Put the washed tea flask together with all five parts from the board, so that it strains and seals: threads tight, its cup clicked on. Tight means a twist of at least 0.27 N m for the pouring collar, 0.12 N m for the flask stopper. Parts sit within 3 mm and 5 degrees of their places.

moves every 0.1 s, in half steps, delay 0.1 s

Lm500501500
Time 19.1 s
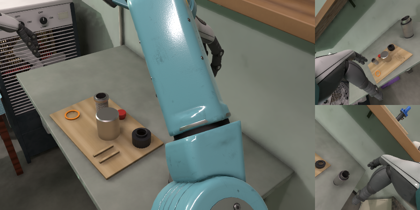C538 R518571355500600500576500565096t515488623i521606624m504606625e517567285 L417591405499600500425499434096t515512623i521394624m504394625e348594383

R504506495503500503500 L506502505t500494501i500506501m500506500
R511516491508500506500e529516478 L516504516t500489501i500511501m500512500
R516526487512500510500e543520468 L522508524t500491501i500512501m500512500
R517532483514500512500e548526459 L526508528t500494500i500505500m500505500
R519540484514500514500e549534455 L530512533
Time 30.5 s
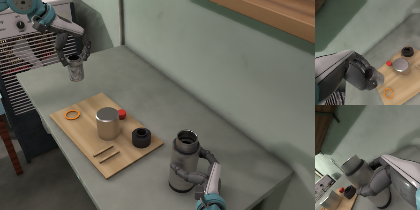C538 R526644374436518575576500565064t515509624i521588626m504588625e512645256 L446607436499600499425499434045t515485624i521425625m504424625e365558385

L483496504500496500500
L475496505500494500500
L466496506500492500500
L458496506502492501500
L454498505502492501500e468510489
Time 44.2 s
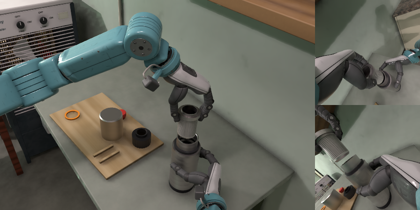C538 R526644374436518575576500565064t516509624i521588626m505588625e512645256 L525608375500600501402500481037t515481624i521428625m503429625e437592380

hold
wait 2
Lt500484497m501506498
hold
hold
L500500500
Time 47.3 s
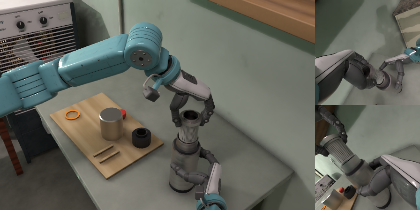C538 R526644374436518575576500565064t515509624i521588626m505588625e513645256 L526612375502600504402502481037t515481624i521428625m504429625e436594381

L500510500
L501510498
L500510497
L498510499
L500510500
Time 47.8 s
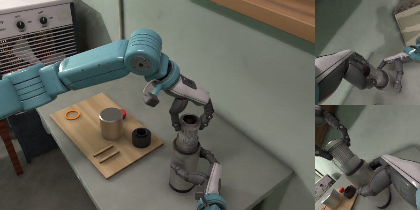C538 R526644374436518575576500565064t515509624i521588626m505588625e513645256 L526615375502600504402502481037t516481624i521428625m504429625e435596381

L500512500
L500512500
L500512500
L500512500
L500510500
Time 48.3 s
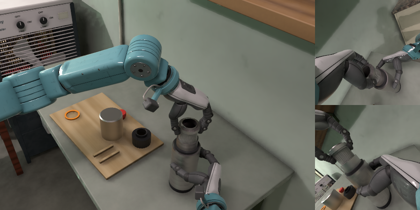C538 R526644374436518575576500565064t515509624i521588626m505588625e513645256 L526618375502600503402502481037t516481624i521428625m504429625e435598381

L500510500
L501510498
L501510498
hold
L498500499
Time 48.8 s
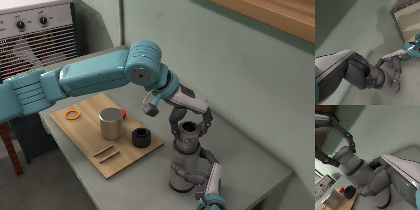C538 R526644374436518575576500565064t515509624i521588626m505588625e513645256 L526621375502600504402502481037t516481624i521428625m504429625e434599381

hold
hold
L500500500
hold
hold
hold
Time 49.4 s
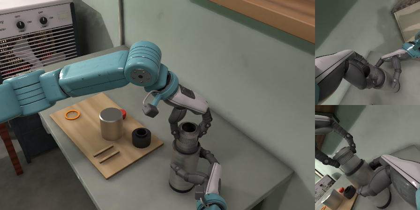C538 R526644374436518575576500565064t515509624i521588626m505588625e513645256 L526621375502600504402502481037t516481624i521428625m504429625e434599381

hold
Lt500490499i500507499m500504499
Lt500498500i500501500m500501500
Lt500501500i500499500m500499500
Lt500501500i500498500m500498500
Lt500502500i500498500m500498500
Lt500502500i500498500m500498500
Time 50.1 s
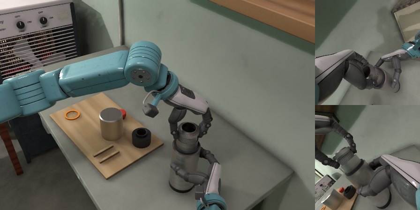C538 R526644374436518575576500565064t515509624i521588626m505588625e513645256 L526621375502600504402502481041t515483624i521426625m504428625e434599381

Lm500498500
hold
Lt500502500i500497500m500496500
Lt500502500i500497500m500496500
Li500497500
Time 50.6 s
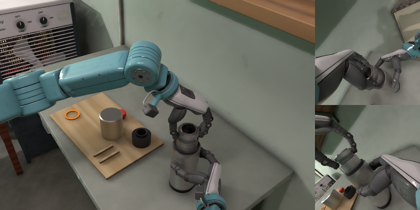C538 R526644374436518575576500565064t515509624i521588626m505588625e513645256 L526621375502600504402502481046t515485624i521424626m504424625e434599381

hold
Lt500502500i500497500m500497500
Lt500501500
hold
hold
Lt500504500i500496500m500496500
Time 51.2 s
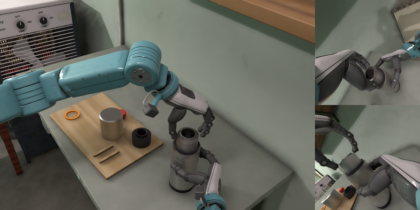C538 R526644374436518575576500565064t515509624i521588626m505588625e513645256 L526621375502600504402502481054t515488624i521419626m504419625e434599381

Lt500507500i500492500m500493500
Lt500507500i500493500
hold
hold
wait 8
L500478500499498502500t500499500i500501500
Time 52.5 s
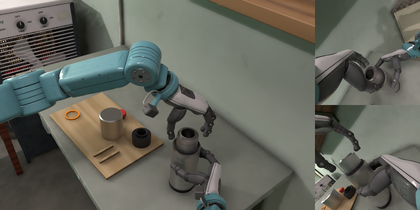C538 R526644374436518575576500565064t515509624i521588626m505588625e513645256 L526621375502600504402502481068t515495624i521412626m504412625e434599381

L498458499496496502500
L496448499495496503500
L492454504496496505500
L489470504499494502500
L486490507500492500500
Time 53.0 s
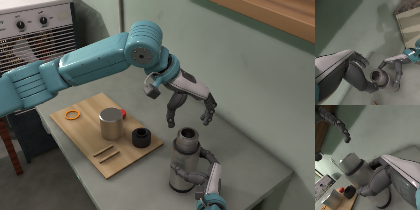C538 R526644374436518575576500565064t515509624i521588626m505588625e513645256 L525612375499600501402500478066t515494624i521412626m504412625e436594381

L480500512500492500500
L472504518500492500500
L464504524500490500500
L454506532499488502500
L447506539499488502500e448506527
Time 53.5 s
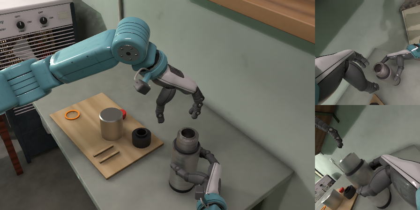C538 R526644374436518575576500565064t515509624i521588626m505588625e513645256 L518611380500600501405500469066t515494624i521412626m504412625e431595384

L437508544500488500500
L429512547500488500500
L423516551500486500500
L418516557499486502500
L413516560499488502500
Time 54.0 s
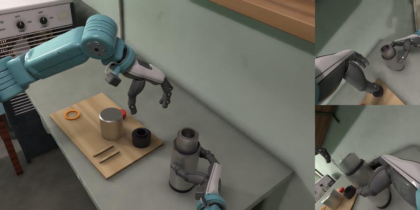C538 R526644374436518575576500565064t515509624i521588626m505588625e512645256 L499614392500600500409500458066t515494624i521412626m504412625e414598391

L412516561500488500500
L413516563500490500500
L414516561499492502500e411498506
L415518557499492502500e411494501
L419520552
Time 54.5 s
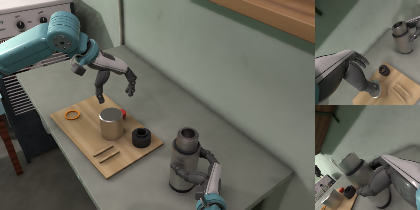C538 R526644374436518575576500565064t515509624i521588626m505588625e513645256 L476618408500600500413500450066t515494624i521412626m504412625e391600395

L426522550
L432526550
L436530548
L436534548
L437540547
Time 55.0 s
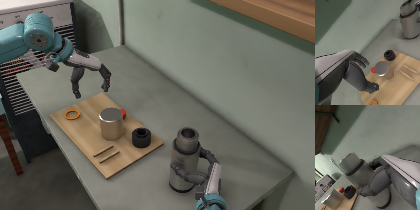C538 R526644374436518575576500565064t515509624i521588626m505588625e513645256 L457625422500600500414499449066t515494624i521412626m504412625e371599393

L441546545
L445548543
L449550538
L455550535
L463550532
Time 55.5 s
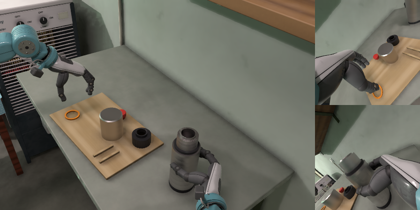C538 R526644374436518575576500565064t515509624i521588626m505588625e513645256 L443638433499600499414499449066t515494624i521412626m504412625e359598388

L468548528
L477546525
L485546521
L489548517
Rt504537492m500485498 L488548514
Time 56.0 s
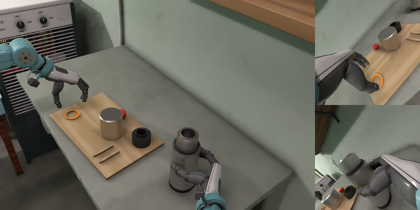C538 R526644374436518575576500565064t515509624i521588626m505588625e513645256 L436649439500600499414499449066t515494624i521412626m504412625e356599387

L488546511
L491542508
L493524505
L497508500
L500500500
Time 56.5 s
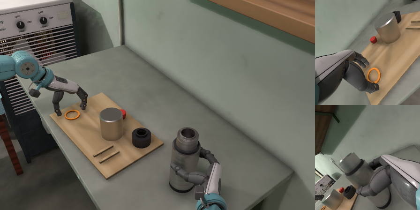C538 R526644374436518575576500565064t515509624i521588626m504588625e513645256 L434660442499600499414499449066t515494624i521412626m504412625e357602387

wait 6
Lt500497500i500502500m500502500
L500504500i500501500m500501500
L503510500t500499500
L501512498t500497500i500502500m500501500
L501512498t500491500i500506500m500503500
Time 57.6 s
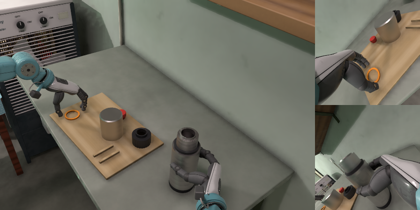C538 R526644374436518575576500565064t516509624i521588626m504588625e512645256 L434661442499600500414499449063t515492624i521413626m504413625e357602387

L500510500t500499500i499500500m501500500
L500510500i499500500m500502500
L500508500i500498500
Lm500501500
L500504500
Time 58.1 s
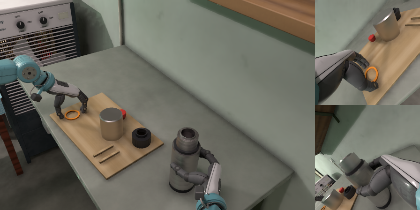C538 R526644374436518575576500565064t516509624i521588626m504588625e512645256 L434664442499600499414499449059t515490624i521415626m504415625e358603387

hold
hold
L500504500
hold
L500500500
hold
R500500500
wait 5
L500502500
L500504500
hold
Rt502537492
hold
Lt500501500m500499500
hold
Li500501499
hold
Li500501500
Li500499500
Lt501500500i500502501m500499501
Lt500495500i500505500m500504500
L498504499m500505500
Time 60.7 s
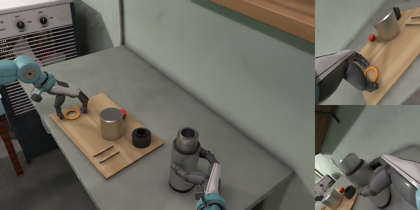C538 R526644374436518575576500565064t515509624i521588626m504588625e512645256 L434664442500600500414500449059t515490624i521416625m504416625e358604387

L498506499t500495500i500505500
Lt500495500i500505500m500505500
L500504500i500505500m500505500
hold
Lt500496500i500505500m500504500
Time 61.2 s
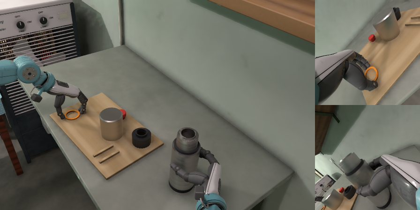C538 R526644374436518575576500565064t515509624i521588626m504588625e512645256 L434664442500600500414499449049t515486624i521422625m504422625e358604387

Lt500495500i500505500m500505500
Lt500501500m500499500
Lt500497500i500502500m500500499
Lt500493499i500503499m500501499
Lm500502500
Lt500492499i500504499m500502500
Lm500503500
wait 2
L500500500
L500496500
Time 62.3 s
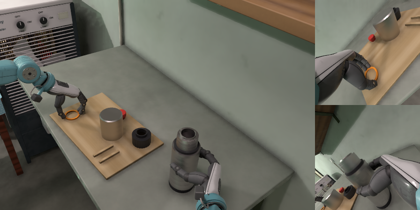C538 R526644374436518575576500565064t515509624i521588626m504588625e512645256 L434664442500600500414499449043t515484624i521426625m504425625e358604387

L500492500
L500492500t501494500i500504500m500503500
L500494500t500496500i500503500m500502500
Lt500496500i500503500m500502500
Lt500500501i500500501
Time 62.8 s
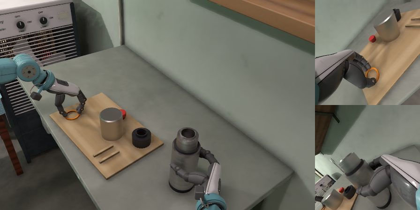C538 R526644374436518575576500565064t515509624i521588626m504588625e512645256 L434662442499600500414499449033t515477624i521430625m504428625e358603387

Lt500497501i500503501m500504501
Lt500497500i500503500
Lt500495500i500506500m500504500
Lt500495500i500506500m500506500
Lt500496500m500506500
Lt500496500i500506500m500505500
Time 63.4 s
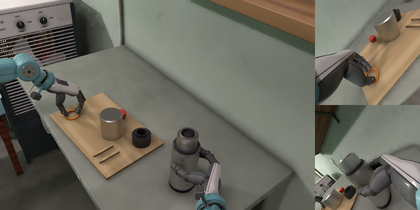C538 R526644374436518575576500565064t515509624i521588626m504588625e512645256 L434662442499600500414499449022t515472624i521436626m504434625e358603387

Lt500496500i500506500m500506500
Lt500495500i500506500m500506500
Lt500495500i500506500m500506500
Lt499495500i500506500m500506500
Lt499495500i500505500m500506500
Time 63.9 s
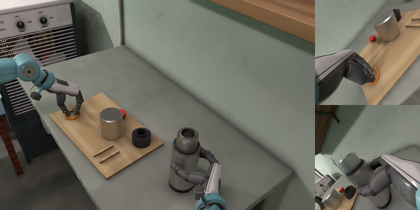C538 R526644374436518575576500565064t515509624i521588626m504588625e512645256 L434662442499600500414499449007t516466625i521444626m504443626e358603387

Lt500495500
Lt500495500m500503499
Lt500498499i500502499
Lt500494498i499505498m500503499
Lt501494498
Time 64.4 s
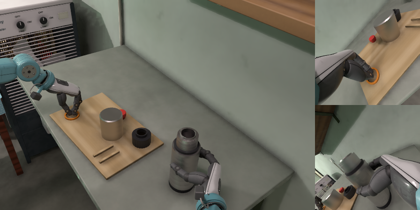C538 R526644374436518575576500565064t515509624i521588626m504588625e512645256 L434662442499600500414499449000t515460625i521449626m504449625e358603387

Lt501496499i500503499m500501500
Li500503499
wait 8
L500494500
L500490500t500500499i500499500m500497500
L500488500t500507500i500490501m500490500
L498490499t500511500i501485501m500486500
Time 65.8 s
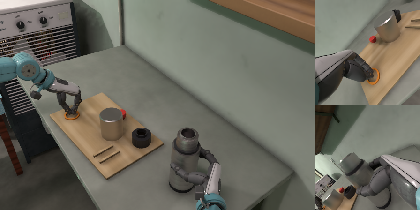C538 R526644374436518575576500565064t515509624i521588626m504588625e512645256 L434661442499600500414499449000t515459624i521449626m504450625e357603387

Lt500511500i500488499m500488500
L500498500t500507500i500493499
hold
hold
hold
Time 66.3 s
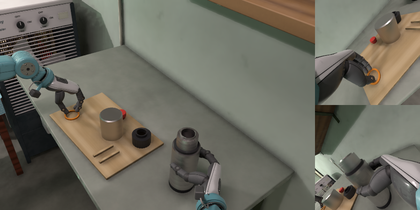C538 R526644374436518575576500565064t515509624i521588626m504588625e512645256 L434660442499600500414499449020t515471624i521435625m504436625e357602387

Lt500505502i499494502m500503498
Lt500517503i498481503m501515486
Lt500530501i496468500m501521468
Lt501535498i495466497m502517456
Lt501527496
Lt500515497m501501484
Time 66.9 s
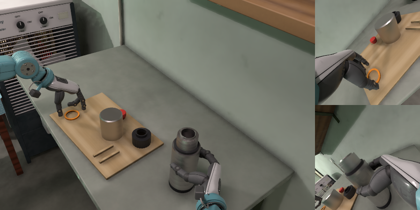C538 R526644374436518575576500565064t515509624i521588626m504588625e512645256 L434660442499600500414499449043t515491627i519412628m505454603e357602387

Lm500500494
Lm500499496
hold
Lt500496501i499510501
Lt500490501i499515501
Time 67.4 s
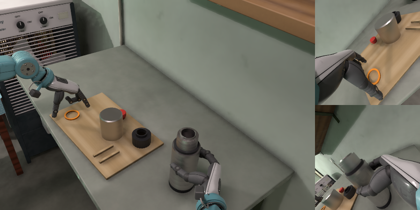C538 R526644374436518575576500565064t515509624i521588626m504588625e512645256 L434660442499600500414499449071t515512623i516395624m506456575e357602387

Lt500486501i499516496
Lt500487498i500513490
Lt500489493i500506492
Lt500492493i500501498
Lt500495501i500503500m500500498
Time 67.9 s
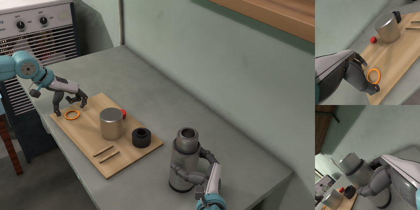C538 R526644374436518575576500565064t515509624i521588626m504588625e512645256 L434660442499600500414499449045t515497624i515416619m506456575e357602387

Lt500502502i500501498m500500499
Lt500499496
Lt500498496i500499501
Lt500500497i500499500m500500501
Lt500500499i500501499
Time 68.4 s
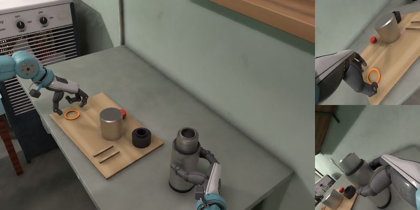C538 R526644374436518575576500565064t515509624i521588626m504588625e512645256 L434660442499600500414499449039t515491619i515417615m506456574e357602387

Lt500497500i500504498m500500499
Lt500501499i500499499m500501500
Lt500501499
Lt500501498m500500501
Lt500500498i500499500
Lt500499498
L500502500t500497494i501504494
L499506502t500495493i501505493
L499512502t500498500i500503500m500500499
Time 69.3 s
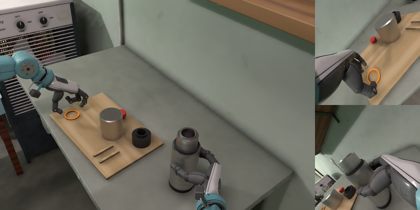C538 R526644374436518575576500565064t515509624i521588626m504588625e512645256 L434660442499600500414499449037t515489614i515418614m506456575e357602387

L499516502t500500499i500500499
L497516503t500500501i500501499
L497516503t500497498i501504496m500500498
L499512502t500496499i500504498m500500497
L500506500t500499498i499499500m500500501
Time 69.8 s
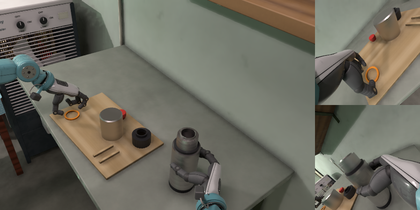C538 R526644374436518575576500565064t515509624i521588626m504588625e512645256 L434664442499600500414499449032t515486611i516422609m506456573e358604387

Lt500500497i499498500
Li500497500
hold
hold
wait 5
L501504498
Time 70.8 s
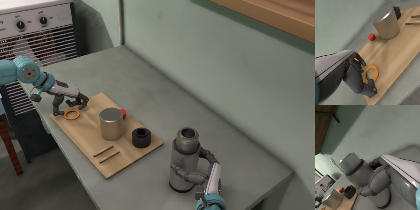C538 R526644374436518575576500565064t515509624i521588626m504588625e512645256 L434664442499600500414499449031t515485607i516421608m506456574e358604387

L501508498
L501510498
L500510500
L500510500
L500508500
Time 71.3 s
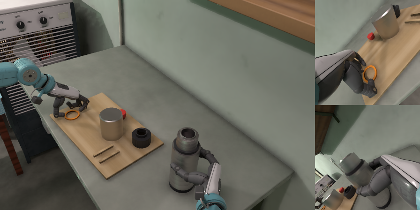C538 R526644374436518575576500565064t515509624i521588626m504588625e512645256 L434666442499600500414499449031t515485607i516421608m506456574e358605387

L500506500
L500504500
L500504500
L500504500
hold
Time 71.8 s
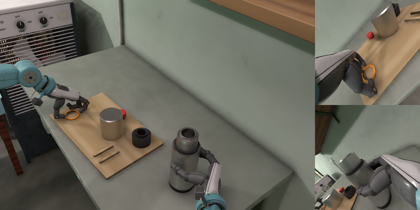C538 R526644374436518575576500565064t515509624i521588626m504588625e512645256 L434668442499600500414499449031t515485607i516421608m506456574e358605387

L500502500
Lt501500501
L499504502
hold
L500504500t500501500
L500500500
hold
hold
hold
hold
Lt500499500
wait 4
Lt499500500
hold
L500502500
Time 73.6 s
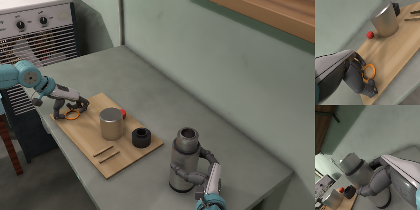C538 R526644374436518575576500565064t515509624i521588626m504588625e512645256 L434668442499600500414499449031t516485608i516421608m506456574e358605387

hold
L500504500
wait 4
Li499501500
hold
hold
Li500505499
Lt500499500i500502500
Lt500496500i500504499m500500497
hold
Lt501495499m500500497
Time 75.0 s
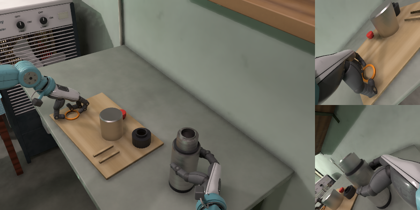C538 R526644374436518575576500565064t515509624i521588626m504588625e512645256 L434668442499600500414499449030t515484607i516423608m506456573e358605387

Lm500500497
Lm500500497
Lm500500497
hold
L501502498m500500497
L501498498
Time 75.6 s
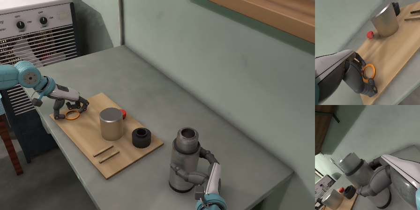C538 R526644374436518575576500565064t515509624i521588626m504588625e512645256 L433668442500600500414499449029t516483607i516423607m506456568e358605386

L500494500
L500488500t500497499i501504499m500499498
L499488502
hold
hold
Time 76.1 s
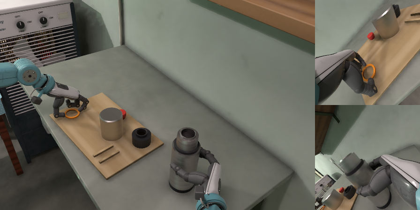C538 R526644374436518575576500565064t515509624i521588626m504588625e512645256 L433666442499600500414499449029t516483607i516422608m506455565e358605387

hold
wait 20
L504488498
L505476497t499496499i500505499
L507466498
L507464498
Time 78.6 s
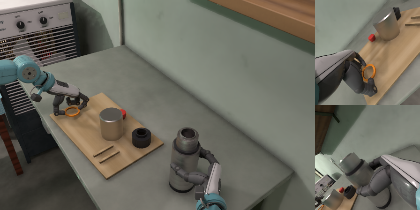C538 R526644374436518575576500565064t515509624i521588626m504588625e512645256 L434663442499600500414499449029t516483607i516422608m506455565e358604387

L508464496
L510462495
L514460493
L518462491
L518462491
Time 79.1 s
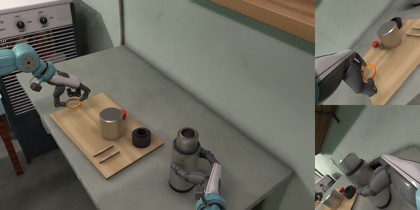C538 R526644374436518575576500565064t515509624i521588626m504588625e512645256 L437653441499600500414499449029t516482607i516422608m506455565e358601387

L519464490
L521464491
L523468491
L526468488
L529470485
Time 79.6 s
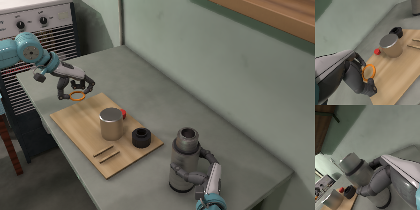C538 R526644374436518575576500565064t515509624i521588626m504588625e512645256 L442643438499600500414499449029t516482607i516422608m506455565e360601388

L531470482500502500500
L536470478500504500500
L542470475500504500500
L543472474500504500500
L544474472500504500500
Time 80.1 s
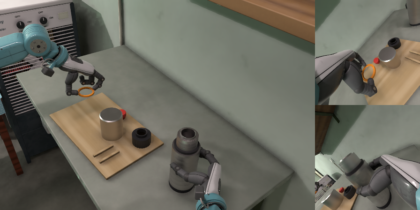C538 R526644374436518575576500565064t515509624i521588626m504588625e512645256 L451636433499600500413499450029t516482607i516422608m506455565e366602391

L547474472500506500500
L549476470500506500500
L548478467500506500500
L550482466500506500500
L550484466500506500500
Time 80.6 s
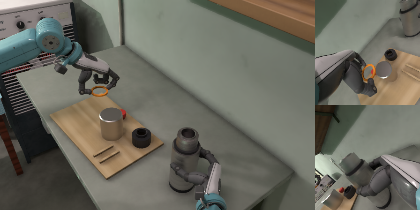C538 R526644374436518575576500565064t515509624i521588626m504588625e512645256 L463629425499600500411499455029t516482607i516422608m506455565e376604393

L548484467500506500500e542496506
L548484467500506500500e540494505
L547484466500506500500
L547484466500506500500
L545482465500506500500
